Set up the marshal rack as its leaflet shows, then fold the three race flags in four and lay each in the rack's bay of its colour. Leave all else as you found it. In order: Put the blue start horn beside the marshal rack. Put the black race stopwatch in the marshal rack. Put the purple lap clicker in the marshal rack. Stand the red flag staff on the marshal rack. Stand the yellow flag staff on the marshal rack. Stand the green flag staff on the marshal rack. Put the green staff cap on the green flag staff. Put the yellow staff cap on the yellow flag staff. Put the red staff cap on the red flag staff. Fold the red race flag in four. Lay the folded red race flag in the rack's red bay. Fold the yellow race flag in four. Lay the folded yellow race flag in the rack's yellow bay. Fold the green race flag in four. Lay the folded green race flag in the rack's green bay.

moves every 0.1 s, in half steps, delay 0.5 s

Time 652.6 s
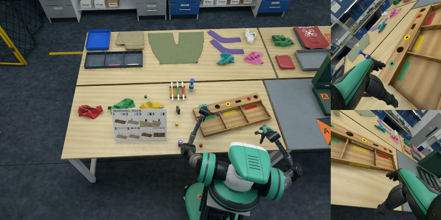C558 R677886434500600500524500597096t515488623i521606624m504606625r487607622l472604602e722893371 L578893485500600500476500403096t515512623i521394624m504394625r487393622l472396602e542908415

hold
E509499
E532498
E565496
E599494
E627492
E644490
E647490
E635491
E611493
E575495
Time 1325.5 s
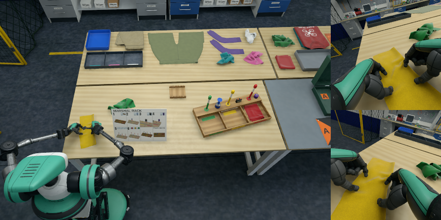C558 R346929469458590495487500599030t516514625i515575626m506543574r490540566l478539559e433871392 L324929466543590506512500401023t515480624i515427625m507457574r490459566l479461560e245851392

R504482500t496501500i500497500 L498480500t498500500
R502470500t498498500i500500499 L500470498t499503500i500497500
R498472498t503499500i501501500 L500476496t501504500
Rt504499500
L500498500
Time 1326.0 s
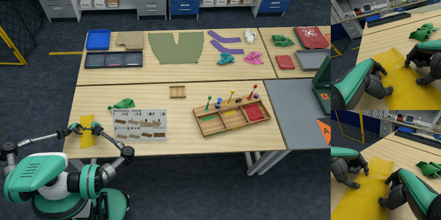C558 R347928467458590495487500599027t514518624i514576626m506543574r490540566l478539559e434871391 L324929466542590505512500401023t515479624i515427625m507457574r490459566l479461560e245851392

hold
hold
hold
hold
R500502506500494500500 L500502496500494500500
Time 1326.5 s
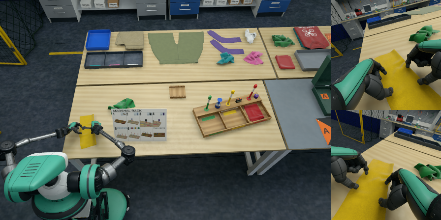C558 R347924467458591495487500599028t514517624i515576626m506543574r490540566l478539559e436870391 L324924466542591506512501401027t515483624i515424626m507457574r490459566l479461560e244849391

R497504512500488500500e493488512 L500504496500488500500
R495504516500486500500 L502504496500484500500
R493504514500486500500 L500504496500484500500
R493504514500486500500 L500504494500486500500
R495504512500486500500 L500504494500486500500
R498510508500490500500 L500512496e506504504
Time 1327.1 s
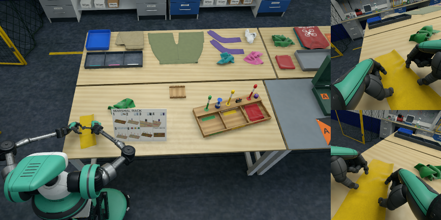C558 R347924467458591494486500599028t515517624i515576626m506543574r490540566l478539559e435870391 L324924466542591506514500401028t515483624i515424626m507457574r490459566l479461560e244849391

R500518502 L500520498
R502518500 L500520500
R500512502 L500512500
R500508502 L500508500
R498508500 L500508500
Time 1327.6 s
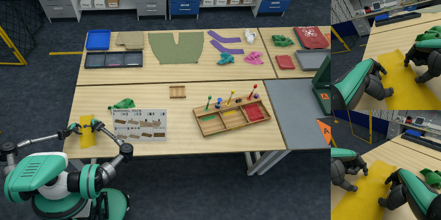C558 R346925471459591489474500596028t515517624i515576626m506543574r490540566l478539559e432868394 L324925465541590512527500404028t515483624i515424626m507457574r490459566l479461560e244852391

Rt500501500 L500510500
hold
hold
Rt500503500i500497499 Lt500496500i501504500
Rt501510499i501490498m500500499r500500499l500500499 Lt500489499i501511499m500500498r500500498l500500498
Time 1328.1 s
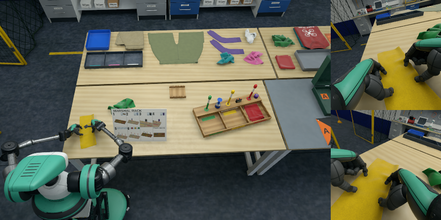C558 R346929472459591488472500596028t515517624i515576626m506543574r490540566l478539559e431869395 L324929465541590512528500404028t515483624i515424626m507457574r490459566l479461560e245853392

Rt501516497i501484497m500500497r500500497l501500497 Lt501482497i502518497m500500497r500500497
Rt501519497i501484497 L500508502t501481496i502517496m500500497l501500497
Rt500512498i501491499m500500497r500500497 Lt499489498i501509498m500500497r500500497
Rt499504500i500498500m500500497r499500497l501500498 Lt498498500i499500500m500500497r500500497l501499497
Rt498499501i499502501m500500497l500500498 Lt498503502i499496502m500500497
Rt498497501i499503501 Lt498504502i499495502l500500499
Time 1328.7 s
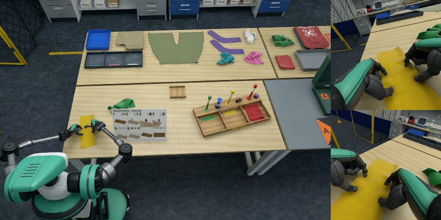C558 R346929471459591488472500596022t516520624i516570624m506543573r490540565l478539559e431869395 L324929465541590512528500404021t516479624i516430625m507457573r490459565l479461559e246853392

Rt498494502i499506502m500500502r500500502l500500501 Lt498507502i499493502m500500502r500500502l500500502
Rt498490502i499510502m500499504r500501504l500500503 Lt498511502i499490502m499500505l500501504
Rt498489502i499511502r500500504l500500503 Lt498511502i499490502
Rt499489501i499510501m500500502r500501503l500500503 Lt498511501i499490501r500500502
Rt498490501i499508501m500500502r500500502 Lt498510501i499492501m500500502r500500502l500500502
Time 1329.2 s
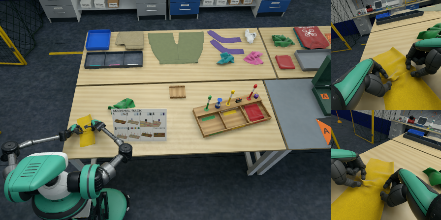C558 R346929471459591488472500596002t517534622i516559623m506543568r490540561l479539555e431869395 L324929465541590512528500404002t517466622i516440623m507457568r490460561l480460555e246854392

Rt498492501i499507501m500501502 Lt497509501i499493501
Rt498494501l500500501 Lt497508501i499494500r500500502
Rm500501501 Li499495500
Ri499504500 Lt497506501i499496500
Lt497502500i499499500
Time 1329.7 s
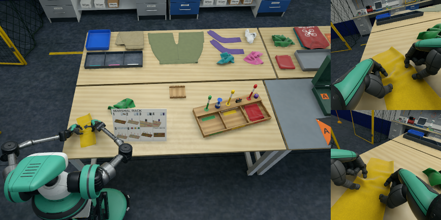C558 R345929471459591488472500596016t516525624i516569625m507542572r490541565l479539558e431869395 L324929465541590512528501404016t517474624i516431625m506457573r490460564l479461559e246854392

Rt498496500i499503500 Lt499494499i501507499m500500499r500500499l500500499
Lt500486497i502514497m500500497r500500497l500500497
Lt500480495i502520495
R502508500496500498500t499503500i500497500 Lt500484496i502514497m500500497r500500497l501500497
R502508500492500498500t500510498i501490498m500500498r500500498l501500498 Lt499492498i500507499m500500497r499500497l501499497
R502508498t501522495i502480495m500500497r500500497 Lt499501501i500499501m500500497
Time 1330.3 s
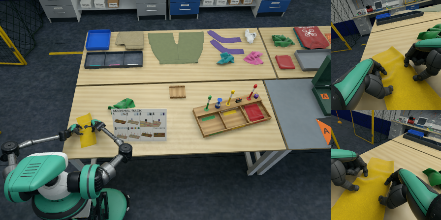C558 R345929471459590488472500596021t516522625i515573625m507543574r490541566l478539560e431869395 L324929465541590512528500404022t516478624i515426625m506457574r491460566l479461560e246853392

R502508494t503531489i504470489m500500497l501500497 Lt499503502i499497502m500500497r500500497l500500498
R502506492t502522493i503479493m500500497r500500497 Lm500500497r500499497l500500498
Rt500508498i501493499m500500497r500500497l501500497 Lm500500497l500500498
R500502496t499502500i500499501m500500497 Ll500499499
Rt499500501i500500501m500500497r500500497l500501498 Lt498503502i499497501m500499499r500499500
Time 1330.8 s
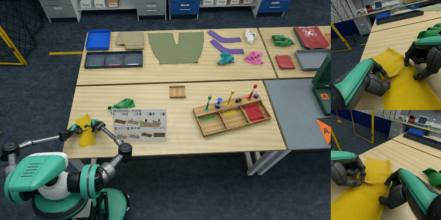C558 R345929472460590486472502596018t515524624i515571625m507543574r490541565l478539559e430869395 L324930465541591512528500404000t517461620i517443622m506457570r490460562l479461556e246854392

Rt499499501i499501501m500500497l500500498 Lt498504502i499496501m500499501r500499501l500499501
Rt499497502i499502502m500500497r500501497l500501498 Lm500500503r500500502l500500502
Ri499503502m500501498 Li499497501m500500504r500501503l500501503
Rt499497501m500500501r500501500l500501500 Lt498505501m500500504r500501503
Rm500500502r500500502l500500502 Lm500500503r500500503l501501502
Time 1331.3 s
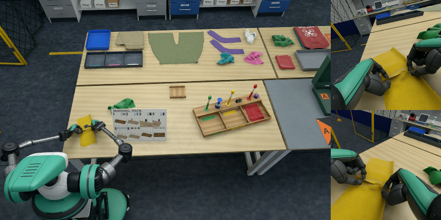C558 R346929471460590485472503596000t516540621i517555622m507544568r490540561l479539555e431869395 L324929465541590512528501404000t517462622i517442623m506457566r490459558l479460553e246854392

R500502500t499497501i499504501m500500504r500500503l500500503 Lt499500500i500502500r500500502
R500498500m499500504r500500503l500499503 Lt500493498i502509498m500500499r500500499l500499500
R500492500r500500503 L500504500t501482493i503519493m500500497r500500497l500499498
R500482502t500498501l500500502 L500502500t503471486i506528485
R498478508t500497501i500503501m500500502r500500502l501500502 L500500500t503471486i506527485m500500497r500500497l500499498
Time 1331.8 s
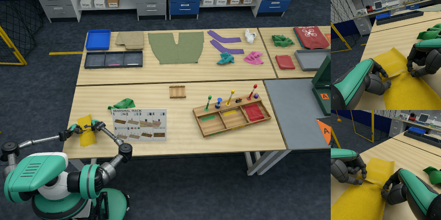C558 R346929470460590485472503596000t516538623i516555624m507544565r490541558l479540553e431869395 L324929465541590512528501404000t517463623i516439624m506456569r490459561l478460556e246854392

R493482516t500492501i499507501m500500502r500500502l500500502 Lm500500497r500500497l500499498
R493490516t500487501i499512501m500500502l500499502 Lt503472485i506528485m500500497l500499498
Rt500488500i499512500m500500502r500500502 Lt503471485i506529484m500500497r500499498l500499498
Ri500508500m500500502 Lm500499498l500499498
R500500500r500499501 Li506530483m500499498r499499499
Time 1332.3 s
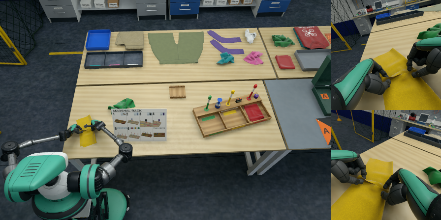C558 R346928470460590485472503596001t515535624i516559625m506544570r490541562l478540556e431868395 L324929465541590512528500404000t517459622i516445623m507456568r490459561l479460555e246854392

Rm500500501r500499501 Lr499499499
R500502500t500499500 Lt502471484i506531483
R500510498e500496500 Lt503471484r500499499
R502520496
R502520496 Lt503470484
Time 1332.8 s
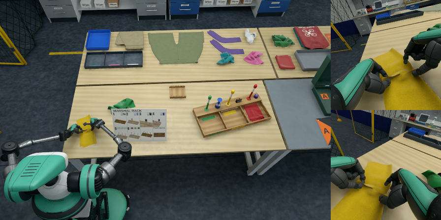C558 R345925473460590485472504596021t515522625i515572626m506544573r490541565l478539559e430868396 L324929465541591512528500404000t517458622i516444624m507456564r490458557l478458552e246853392

R500518496 Li506531482
R498510500
hold
hold
Rt500501500i499500500
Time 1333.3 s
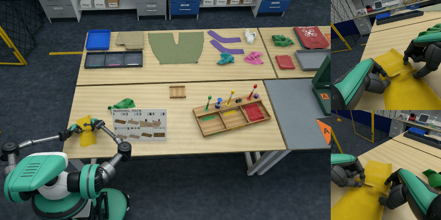C558 R345928472460590485472504596023t515521624i515573626m506544574r490540566l478539559e429867396 L324929465541591512528500404000t517458622i517444624m507455563r490457556l478458551e246853392

Rt501508499i500493499m500500499r500500499
Rt501514497i501487497m500500497r500500497l501501498
Rt501518496i502483496
Rt501517495i502483495m500500497r500500497l501501497
Rt501515496i502487496m500500497r500500497
Rt500506499i500494499m500500497l500500498
R500500500t499499501i499501501m500500497r500500497l500500498
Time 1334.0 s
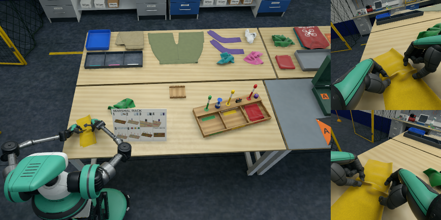C558 R345929473460590486472503596020t515522624i515572625m506544574r490540566l478539559e429868396 L324929465541591512528500404000t517458622i517444624m507455563r490457556l478458551e246853392

Rt499499501i499501501m500500497r500500497l500500498
Rt499498501i499502501m500500497l500500498
Rt499497502i499503502r499501498l500501498
Rr499502500l500501500
Rm500500501l500500501
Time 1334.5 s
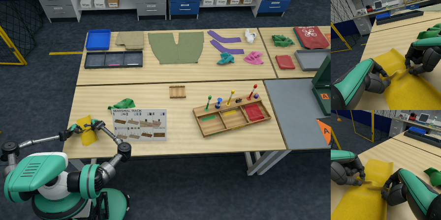C558 R345929472460590485472503596000t517539621i517555622m506544569r491540561l479540556e429868396 L324929465541591512528500404000t517458622i517444624m507455563r490457556l478458551e246853392

Rt500500501i500501501m500500502r500501502
R500502500t500499501l500499501
R500498500i500501501m500500503r500500502l500500501
R500492502502498500500r500499502l500500502
R498482504504496500500m500500503r500499502
